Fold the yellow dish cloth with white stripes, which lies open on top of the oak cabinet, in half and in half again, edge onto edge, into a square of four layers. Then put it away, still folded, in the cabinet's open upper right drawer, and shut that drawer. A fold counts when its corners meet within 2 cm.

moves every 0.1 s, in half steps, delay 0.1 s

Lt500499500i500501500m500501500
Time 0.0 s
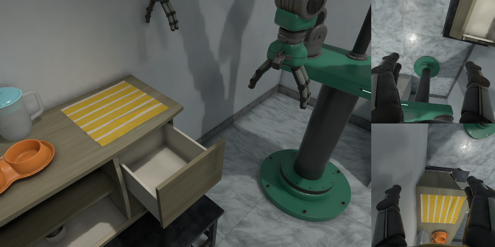C539 R467596534500600500578500438126t500425646i512574647m488574647e528514541 L552601405500600500422500562126t500575645i512426647m488426647e608516430

R496504498499510501500t500506500i500494500m500494500 L493502504500504503500t500494500i500506500m500506500
R490508493496524504500t500512500i500489500m500489500 L478506512498508507500t500488500i500512500m500512500
R483514488493542510500t500511500i500489500m500489500 L465512519498512513500t500488500i500512500m500512500
R478520485490558515500t500510499i500490499m500490499 L454514524498516516500t500490500i500511500m500511500
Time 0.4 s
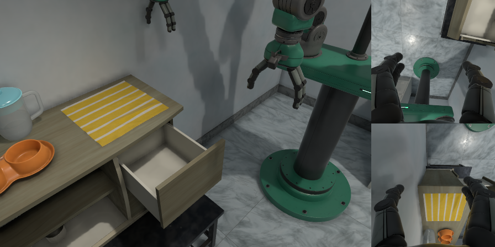C539 R465597533497600498570500429115t500434646i512565647m488565647e528514541 L549602406497600499424498565114t500566646i512435647m488435647e608516431

R474522484488566517500t500507500i500489500m500489500 L447516528498520518500t500493500i500511500m500511500
R471520484488570517500t500506500i500489500m500489500 L440518532498522521500t500495500i500511500m500511500
R471520481487572518500t500505500i500488500m500488500 L437518532498522524500t500495500i500511500m500511500
R472520479487570518500t500506500i500489500m500489500 L435518533498522524500t500494500i500511500m500511500
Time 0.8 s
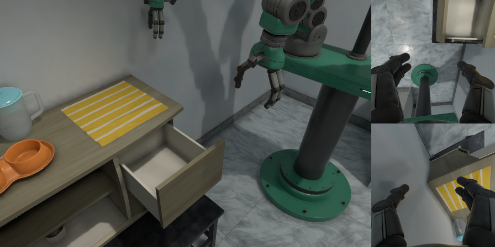C539 R459602529484599495527500404093t500443646i512553647m488553647e530515543 L537606413484599500436489576092t500557646i512448647m488448647e606519434

R472520482483570516500t500507500i500489500m500489500 L437520535497522523500t500493500i500511500m500511500
R472522482476568515500t500508500i500488500m500488500 L435520533494522525500t500492500i500512500m500512500
R471520481470566515500t500509500i500488500m500488500 L437522532494522525500t500491500i500512500m500512500
R472522482468566516500t500509500i500488500m500488500 L437520532492522524500t500491500i500512500m500512500
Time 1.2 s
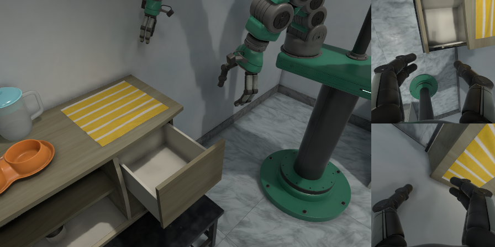C539 R452607525470595493477486404071t500451646i512539647m488539647e530516541 L523610420468595501452482586071t500549646i512461647m488461647e603522438

R472522482470566515500t500509500i500495500m500495500 L437520532491520525500t500491500i500505500m500505500
R471522484470566515500t500509500i500495500m500495500 L437522532491520525500t500491500i500505500m500505500
R472524482468564513500t500511500 L437522535491520522500t500489500
R472522482463562513500t500503499i500496499m500496499 L435524533489520524500t500497499i500504499m500504499
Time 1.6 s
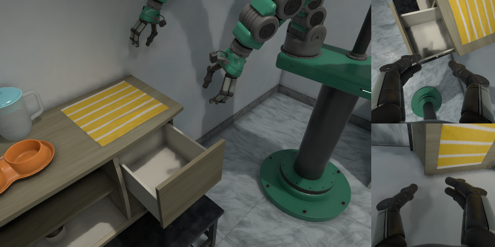C539 R446612521456589490438462431052t500461646i512531647m488531647e530519540 L509614427453588502469481593052t500538646i512469647m488469647e599527441

R471520481459560512500t500512497i500488497m500488497 L435524533488520525500t500488497i500511497m500511497
R472522482456560511500t500504500i500499500m500499500 L438522534488518525500t500496500i500500499m500500499
R472524482456558511500t500508499i500496499m500496499 L437522532485518525500t500492499i500504500m500504500
R471522484454558513500t500499501i500505501m500505501 L438522534485518525500t500501501i500495501m500495501
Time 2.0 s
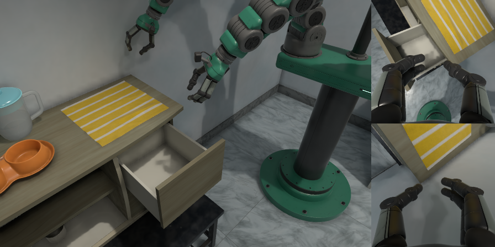C539 R439617517444582487421443478037t500471645i512525646m488525646e529523536 L495619435439579503486486598037t500529645i512475645m488475645e593535444

R469520482453558511500i500504501m500504501 L438524534487518524500
R471522481453556511500t500498501 L435524533487516524500i500496501m500496501
R472524479450552508500 L435524533485516525500
R472524482445548508500 L435522533484514526500
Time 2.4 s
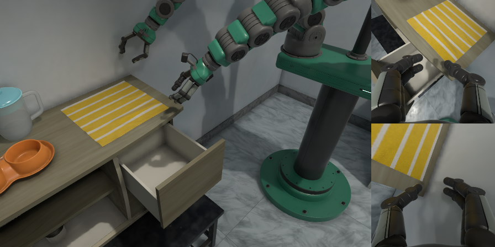C539 R433622512433573486427439532041t500470645i512528647m488528647e527529531 L480623442427569504501495600041t500530645i512472646m488472646e587545448

R469522482443546510500 L437524532482512525500
R471524481443546510500 L438524531481512523500
R471522481445544508500 L444522528482510522500
R472520482447542508500 L450520523484508521500
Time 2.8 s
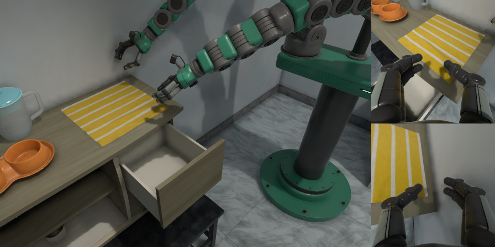C539 R426627508424562482449459576042t500470646i512529647m488529647e523538534 L467627449418557505511508599042t500530645i512471647m488471647e581559455

R479516487456534509500 L460512516487506518500
R486514491470524506500 L470510512491504514500
R492508494483516505500 L481502509494502511500
hold
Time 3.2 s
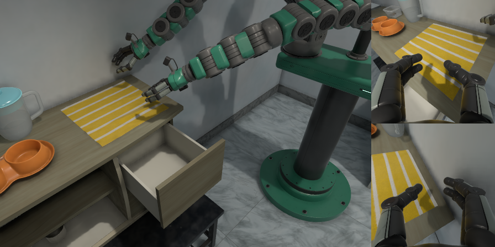C539 R421630506417554484470482594042t500470646i512529647m488529647e521549538 L459630453413548505515516598042t500530645i512471647m488471647e578574463

R500502497
R500500500500500500500
hold
hold
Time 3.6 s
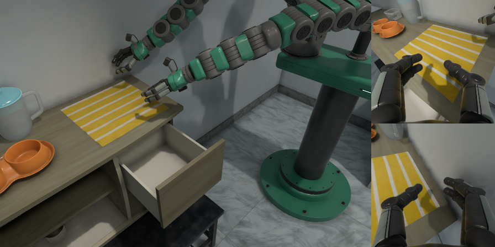C539 R421630506417553484472483594042t500470646i512529647m488529647e521550537 L458630453412547505515518597042t500530645i512471647m488471647e578577465

R500518500 L500516500
R500536500 L500534500
R501554501 L503554500
R501562501500498500500 L503566500
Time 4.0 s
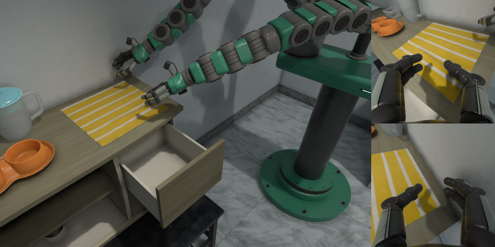C539 R421635506417553484471483594042t500470646i512529647m488529647e521554538 L458634453412547505515517597042t500530645i512471647m488471647e578581467

R500552500 L501554501
R500530500 L501532499
R500512500 L500516503
L500506503
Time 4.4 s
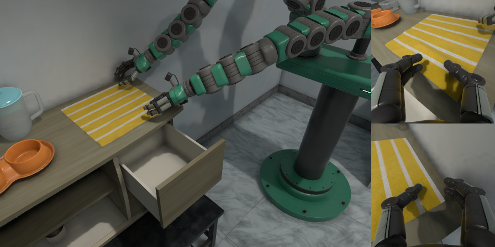C539 R422645506417553483470483594042t500470646i512529647m488529647e520563538 L459644453412547505514518597042t500530645i512471647m488471647e578592469

hold
hold
hold
R500506500 L500504500
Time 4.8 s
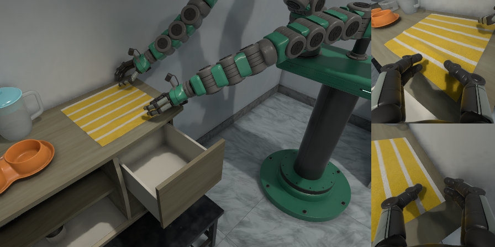C539 R422645506417553483471483594042t500470646i512529647m488529647e520564538 L459645454412547505514518597042t500530645i512471647m488471647e578593470

R500510500 L500510500
R500512500 L500512500
R500512500 L501512501
R500512500 L501514499
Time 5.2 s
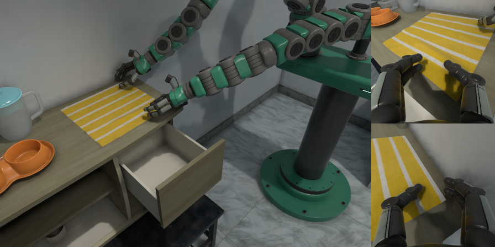C539 R422647506417553484471483594042t500470646i512529647m488529647e520565538 L459647454412547505514518597042t500530645i512471647m488471647e578595470

R500512500 L500514500
R501514501 L501512499
R501514501 L500512500
R500500500 L500500497
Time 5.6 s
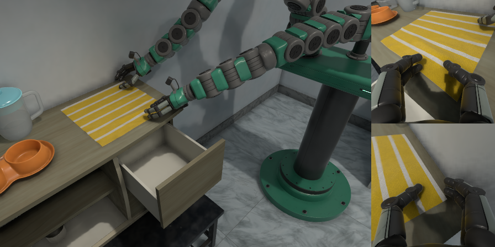C539 R421648506416552483471483594042t500470645i512529647m488529647e520567537 L459648454412546505514517597041t500529645i512471647m488471647e578597471

hold
hold
L500500500
hold
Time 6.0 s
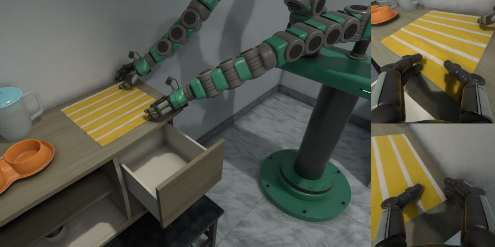C539 R421648506417553483471483594042t500470646i512529647m488529647e520567537 L459648454412547505514517597042t500530645i512471647m488471647e578597470

hold
R501506501 L499506499
R501510501 L501510499
R506510500 L506510500
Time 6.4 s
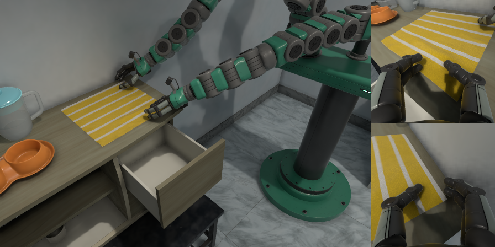C539 R421648506417553483471483594042t500470646i512529647m488529647e520567537 L459648454412546505514517597042t500530645i512471647m488471647e578597470

R513510502 L511510500
R518510502 L518510502t500502501
R523508503t500498500 L523510503t500503501
R524508505 L524508505
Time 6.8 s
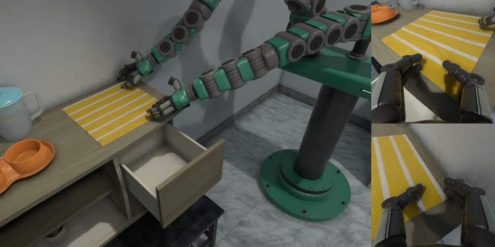C539 R424648506416552484471484594040t500472645i512529647m488529647e521567539 L462649454411546505514517598040t500527645i512471647m488470647e579598472

R525508504 L524510505t500505501m500501499e515486508
R525508504t500496501 L524508505m500502499e515480505
R524508502t500495501 L524510508t500506501e515482505
R518508502 L520510506e513484502
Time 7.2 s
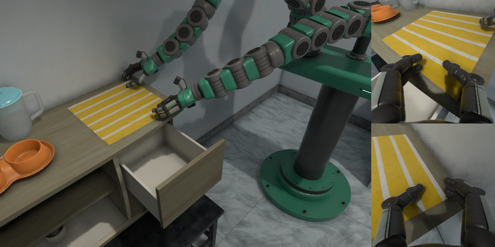C539 R429648507416552484472483594040t500472645i512529647m488530647e523566543 L466649455411546505514517598039t500528645i512471647m488471646e583596473

R516506502 L515508505t500507501m500501500e509484497
R510500499t500495502 L510500505e504478493
R502490496501500499500t500495502 L501490501t500508502e498468486
R488472484501506499500t500495501 L488474490499500499500e485454470
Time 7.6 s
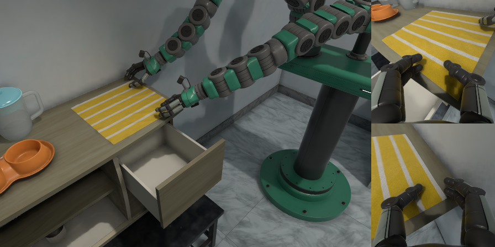C539 R432648508417553484471484594043t500469646i512529647m488529647e524565545 L469648456411546505514517598043t500532646i512471647m488472646e585592473

R474464472501512499500t500500499 L473460471t500499500m500499501e474452455
R460474455501520499500t500502499 L457468455t500496499e463472449
R451490442500526500500t500503500 L451490448m500499500e455500449
R451496436501526501500t500502500 L451500448t500497499e458518452
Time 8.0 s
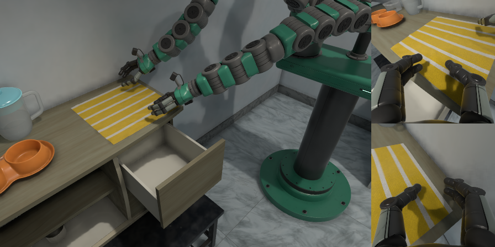C539 R425643501416554493482484597044t500468646i512529647m488529647e521559532 L462642449412547504513518597044t500532646i512471647m488471647e580584465

R455500438501526501500 L455500452501500499500e464532459
R455496444501526501500 L467502465e477536475
R458498444501524501500 L482512481
R465504451500520503500 L490512493
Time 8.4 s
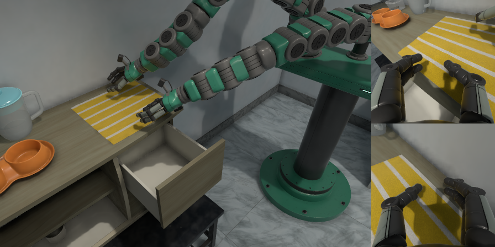C539 R414642489416554509500483599042t500470646i512529647m488529647e517562504 L454643440412548504514517598042t500530645i512471647m488471646e572589456

R478510468500512503500 L494504500
R488510487500506503500
L500500500
L500500500
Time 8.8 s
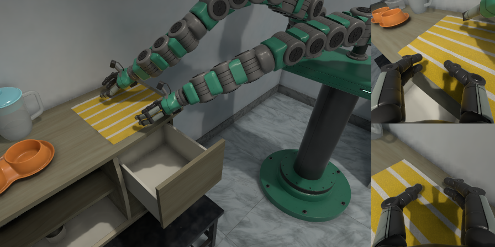C539 R410644483417553516508483598042t500470646i512529647m488529647e516569491 L453644439412547504514517598042t500530645i512471647m488471646e572592455

hold
hold
hold
R496512501 L494512500
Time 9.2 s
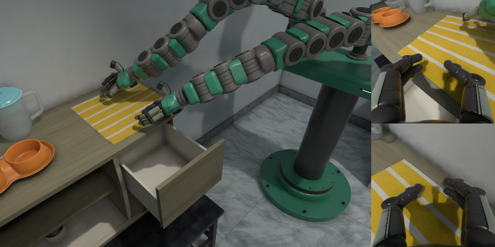C539 R410644483417553516508483598042t500470646i512529647m488529647e516570491 L453644439412547504514517598042t500530645i512471647m488471646e572592455

R493522501 L492524500
R494524503500502500500 L493526498
R497516500 L497520497
R499508499 L500512500
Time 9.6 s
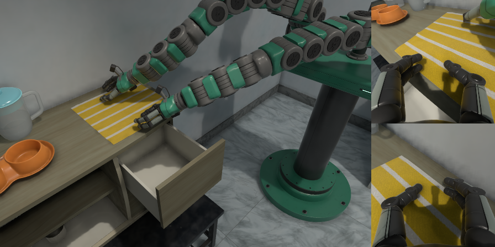C539 R409648484417553516509483598042t500470645i512529647m488529647e515573490 L452648439412547504514517598042t500530645i512471647m488471646e571596455

R499510501 L500512500
hold
R500510503
Rt500498501 Lt500502501m500501500
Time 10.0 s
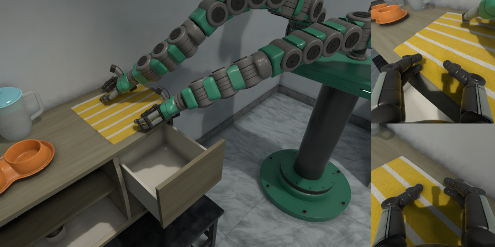C539 R409648483416553516509484598041t500471645i512529647m488529647e515574490 L452649440412547504513516598041t500529645i512471647m488470646e571598455

Rt500497501
L499510499496502498500t500499501i500503500m500503500
L496510498492504500500t500496501i500505500m500505500
L492510497486506500500i500505500
